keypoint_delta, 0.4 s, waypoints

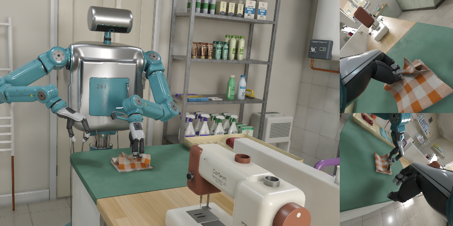R -338 443 1411, 17 99 -4, 96 -17 -21, 32, tips 15 23 125, 21 70 125, 4 70 125. L -106 502 1420, 0 100 1, -43 -1 90, 0, tips 15 -38 125, 22 -53 125, 4 -54 124. Base. Camera 1417, 2 21 98, 100 -7 0

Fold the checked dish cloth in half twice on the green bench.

R500500500496502501504500499t500500500i500500500m500500500 L494480513505500489501498497t502483494i499509496m500503499 B500500500
